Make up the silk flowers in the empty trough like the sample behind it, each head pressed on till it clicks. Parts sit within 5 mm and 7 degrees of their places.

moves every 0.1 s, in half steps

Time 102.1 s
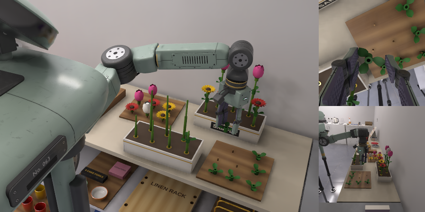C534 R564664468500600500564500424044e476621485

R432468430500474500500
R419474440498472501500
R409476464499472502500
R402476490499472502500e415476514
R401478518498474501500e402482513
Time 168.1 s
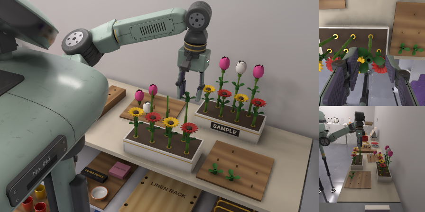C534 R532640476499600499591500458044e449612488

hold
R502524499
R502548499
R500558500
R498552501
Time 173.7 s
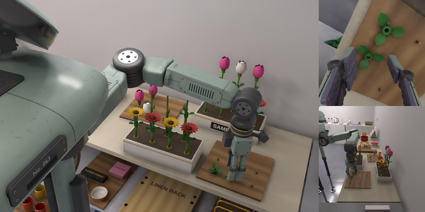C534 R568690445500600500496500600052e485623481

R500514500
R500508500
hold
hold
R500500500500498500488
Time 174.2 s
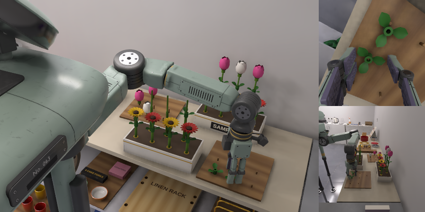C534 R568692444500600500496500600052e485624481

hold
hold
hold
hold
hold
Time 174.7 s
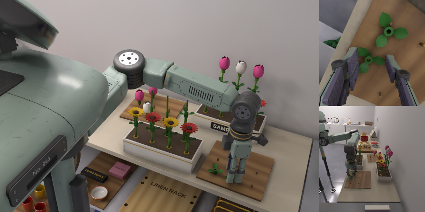C534 R568692444500600500495500600044e485624481

R500498500
R500496500
R500490500
R500470500
R498448501
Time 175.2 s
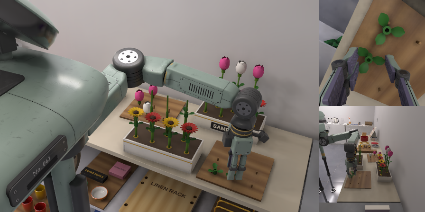C534 R568687445500600500495500600044e485622481

R497422503
R493400506
R486390510
R479392514500498500500e479470498
R464400527e469486509
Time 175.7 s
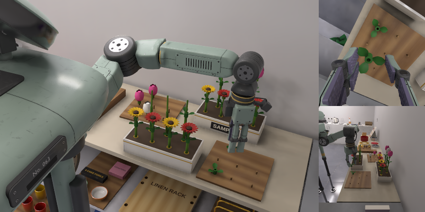C534 R564660447501600500494500600044e480612479

R451412539e456484514
R436428551501498502500
R423444559
R418454563
R418458563500498500500
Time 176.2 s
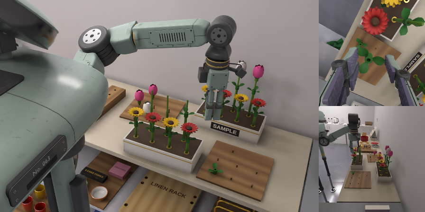C534 R544643462501600500493500600044e463607484

R418458563
R418458563
R417458565e421486500
R420464562501498502500e424488497
R428480556e434500500
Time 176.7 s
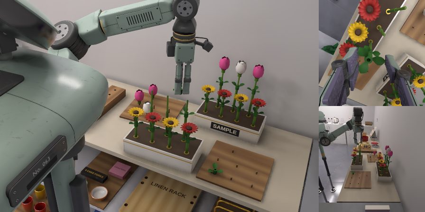C534 R522632479501600500491500600044e440605485

R440502546
R464524529
R485534513
R495524504
hold
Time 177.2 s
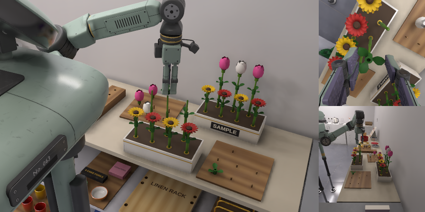C534 R515637484500600500491500600044e431608487

R500500500
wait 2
R502502499
R502504499
R502506499
R500508500
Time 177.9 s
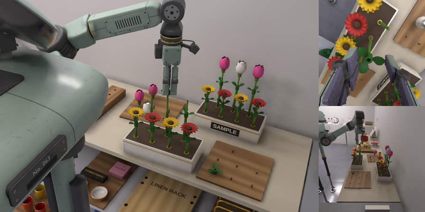C534 R516638484500600500491500600044e431609487

R500510500
R500512500
hold
hold
hold
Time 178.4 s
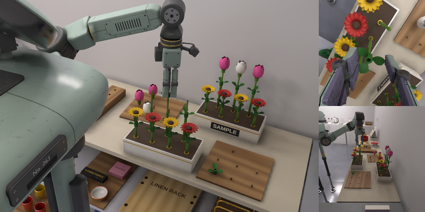C534 R516640484500600500491500600044e430610487

R505522503
R510546506
R510556506
R502554501
R500542500
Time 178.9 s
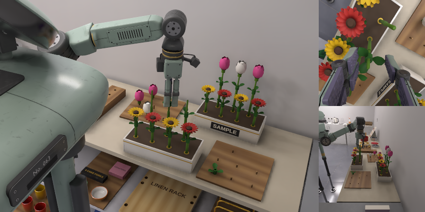C534 R517651485500600500491500600044e430615489

R500526500
R500512500
R500506500500500500510
R500504500500500500508
hold
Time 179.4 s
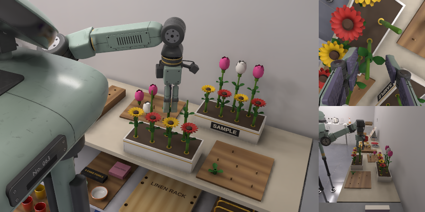C534 R517655485500600500491500600048e429616490

hold
R500498500
R500494500
R500488500
R500472500
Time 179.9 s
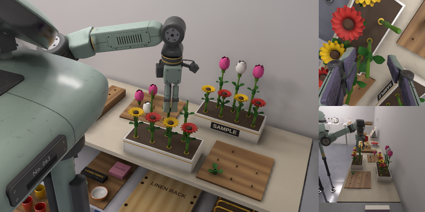C534 R517654485500600500491500600052e430616490

R504452499
R519434495500502500500
R537430490500504500500
R564458482500504500500
R584494472500504500500
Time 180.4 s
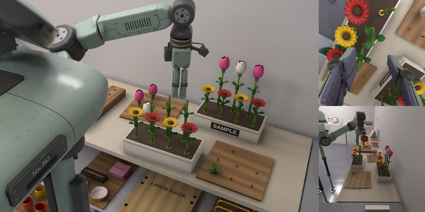C534 R525639482501600500494500600052e439608487

R592520459500506500500
R591532445500506500500
R580536432502506499500
R571540422502506499500
R558550417499508498500
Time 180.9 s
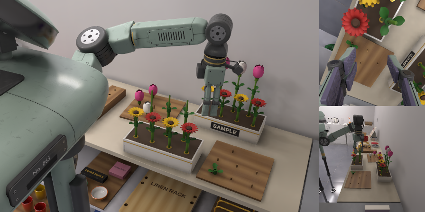C534 R548647467500600501499499600052e462608485

R542562422499506498500
R528584438499506498500
R516598460499506498500e524550512
R508608477498506501500e515558517
R505602488498506501500
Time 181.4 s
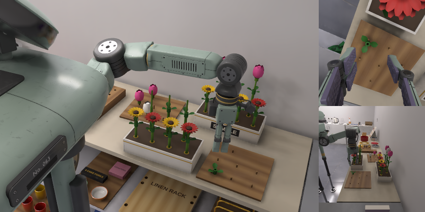C534 R555670452500600500505500600052e472618486

R502582493
R501558496
R500530500
hold
hold
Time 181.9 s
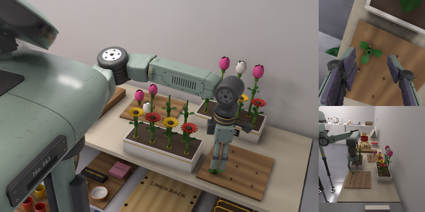C534 R556684451500600500507500600052e473624487

hold
hold
R500520500
R500538500
R500538500
R500526500
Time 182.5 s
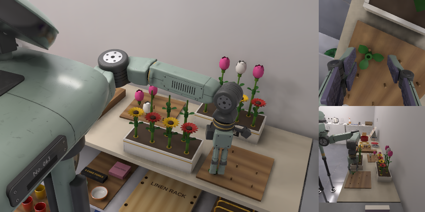C534 R556690451500600500507500600052e473627488

R498516501
R500508500
hold
hold
R500500500500498500488
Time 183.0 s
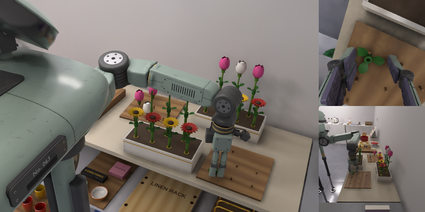C534 R556692451500600500507500600052e473628488

hold
hold
hold
hold
hold
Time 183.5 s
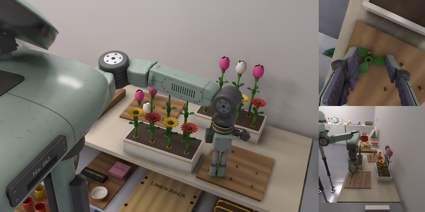C534 R556692451500600500506500600044e473628488

R500498500500502500495
R500496500
R500488500
R500470500
R498446501500498500500
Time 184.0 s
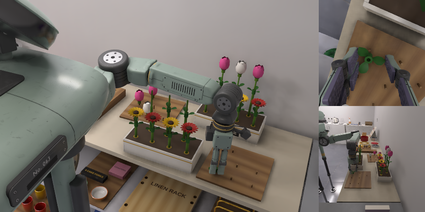C534 R556689451500600500507500600044e473626488

R494420502500496500500
R490398503500496500500
R481392505500496500500
R469394509500496500500
R452404516500494500500
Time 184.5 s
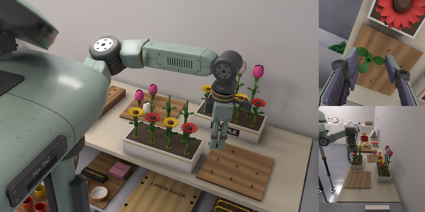C534 R551662453501600500503500600044e468614486

R435414520501494502500
R419430529501494502500
R411448540501494502500
R408456549499494502500
R410458557499496502500e413506508
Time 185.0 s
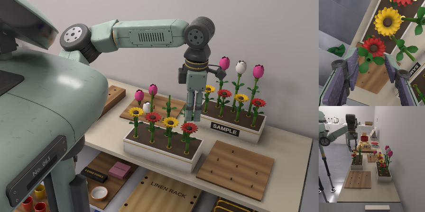C534 R530644461501600500497500600044e446607487

R415458566499496502500
R423460572501494502500
R431460580501494502500
R437464584500494500500
R444482582e450504493
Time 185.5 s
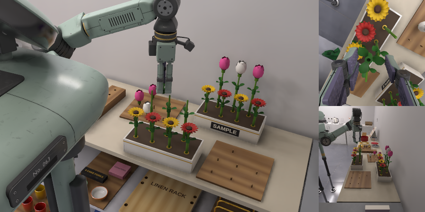C534 R509633481501600499492501600044e427609486

R457502568501498502500e454492486
R475522543e468494490
R489534520
R498528507
hold
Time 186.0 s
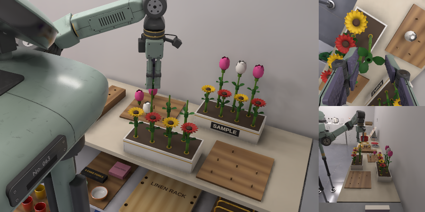C534 R503637491500600500492500600044e419609485

hold
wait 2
R500502500
R500506500
R500508500
R500510500
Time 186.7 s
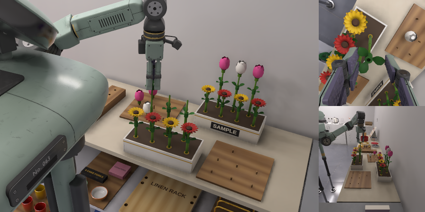C534 R503638491500600500492500600044e419610485

R500510500
R500510500
hold
hold
hold
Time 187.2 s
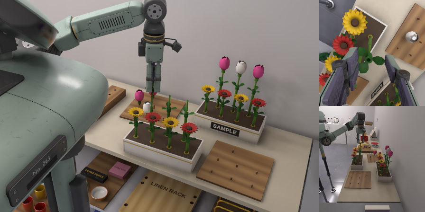C534 R503640491500600500492500600044e418611485

R500524500
R500548500
R500556500
R500552500
R500540500
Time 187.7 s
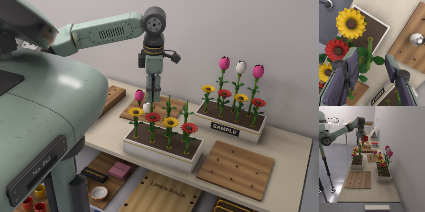C534 R503651491500600500492500600044e416616487

R500526500
R500512500
R500506500502498499510
R500502500502498499508
R500500500500500500500
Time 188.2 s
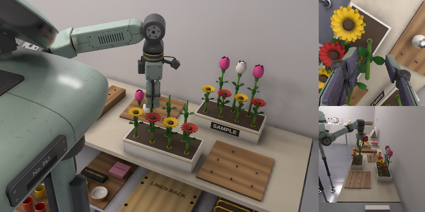C534 R503655491500600500491500600048e416618487

hold
hold
R500496500
R500490500
R500472500500502500500
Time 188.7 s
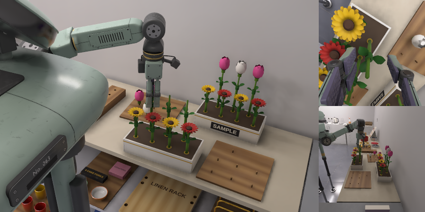C534 R503654491500600500491500600052e416617487

R499450502500504500500
R494426508501514502500
R488416516499522504500
R478438531499526504500
R467480547501526504500e484482486
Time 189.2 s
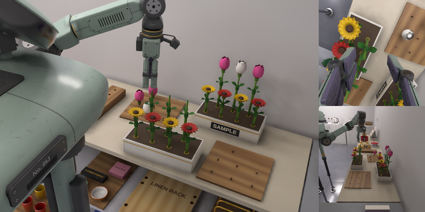C534 R500637495498600500506500600052e418611485

R460520563502530506500e473500491
R457548575502536506497e470518498
R462566579502538506500e476528505
R468572580504538505496e479516500
R477572581504538505500e491518505
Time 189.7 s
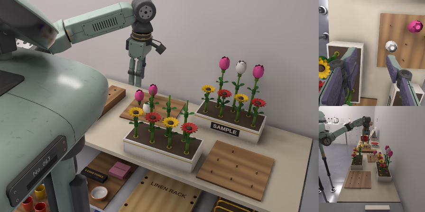C534 R490649514494600502538500593048e412614484

R486570583504538505500e504530513
R495572587504538505500
R504570586505538505500
R511568582507536504500
R515564581505530503500
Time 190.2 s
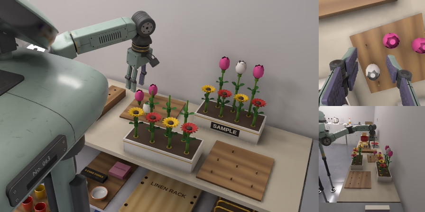C534 R488668537491599508567501574048e416623489

R514550565504520501500
R512534542
R508516521
R504504507502500499500
hold
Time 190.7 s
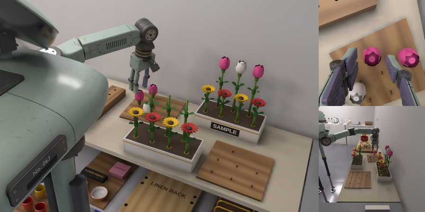C534 R491676548491599510573500568048e422628492

hold
R502520499
R502542499
R502548499
R502540501
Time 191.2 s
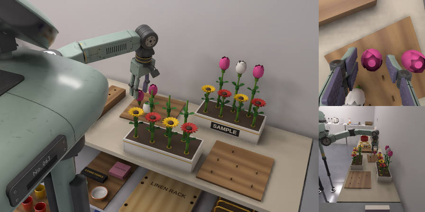C534 R491683548491599510573500568048e421631492

R500528500
R500518500
R500510500
R500506500
hold
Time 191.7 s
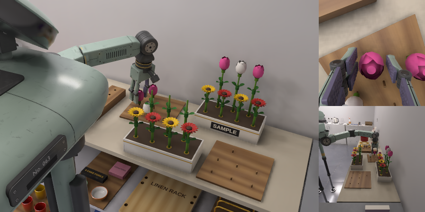C534 R491688548491599510573500568048e421633492

R500500500
R500498500500500500481
hold
R500500500
hold
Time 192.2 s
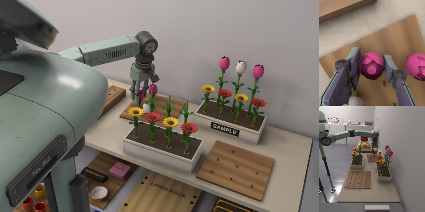C534 R491688548491599510573500568036e421633492

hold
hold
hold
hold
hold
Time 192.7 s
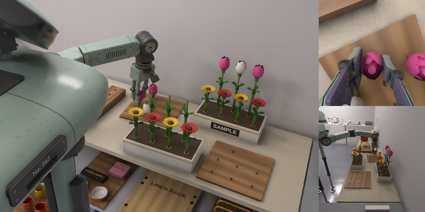C534 R491688548491599510573500568031e421633492

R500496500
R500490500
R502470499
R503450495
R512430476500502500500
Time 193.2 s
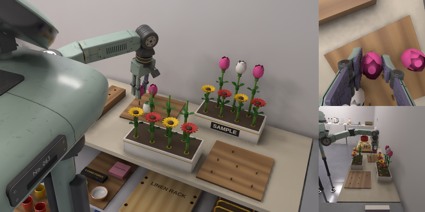C534 R491680547491599510573500568031e421630492

R525414456501504502500
R536418436500504500500
R541432426498504501500
R544442421498504501500
R549442416498504501500
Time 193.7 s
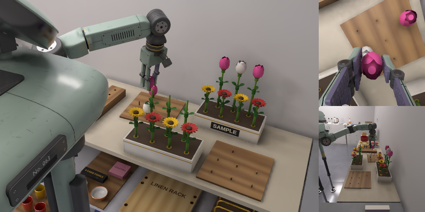C534 R502660528491599511576500565031e424619490

R548444412498504501500
R548444412498506501500
R548444414500506500500
R549444416500504500500
R547446416498504501500
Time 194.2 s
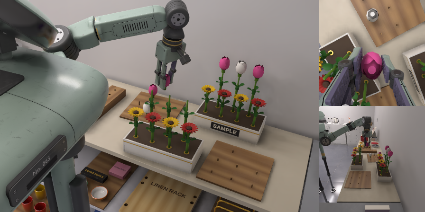C534 R515645504491599512579500561030e433609487

R547446416498504501500
R547448416498504501500
R548448414498506499500
R546452419
R540464428500502500500
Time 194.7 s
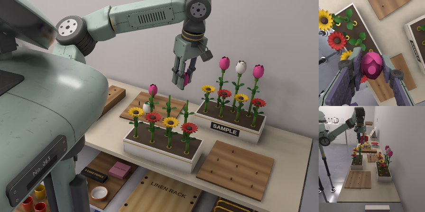C534 R528631482492599511581500558030e446600483

R527488449
R515508473
R506512492
hold
hold
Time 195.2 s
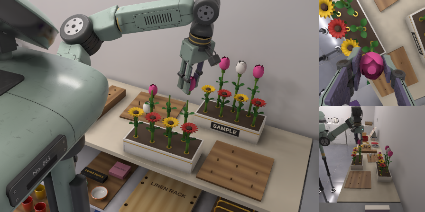C534 R531631476492599511582500558034e451598481

hold
R500510500
R500520500499500498500
R501524502
R500522500
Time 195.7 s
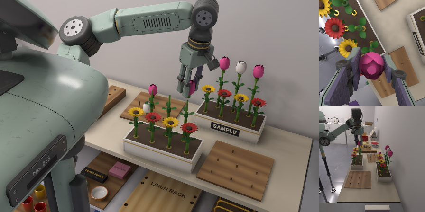C534 R531636476492599511582500558035e450600482

R500516500
R500512500
R498510501
R498508501
R500508500
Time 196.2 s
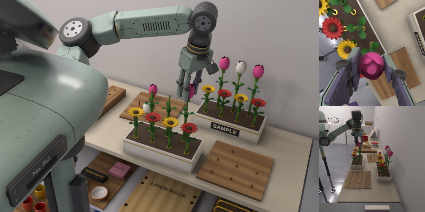C534 R531639476493599511582500558035e449601483

R501510502
R501514502
R498516501
R500516500
hold
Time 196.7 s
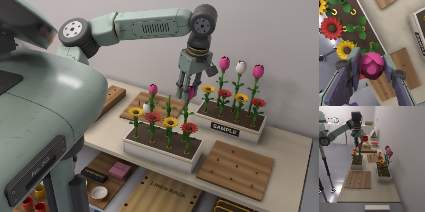C534 R531640476493599512582499558035e449602484

hold
hold
R501508502
R501502502500500500511
R501500502
hold
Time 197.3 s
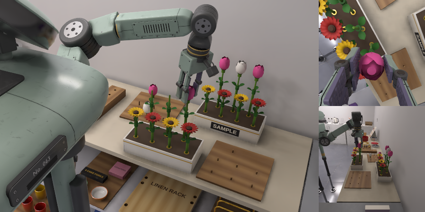C534 R531640477492599512582500558041e449602484

hold
hold
R500496500
R500490500
R500476500
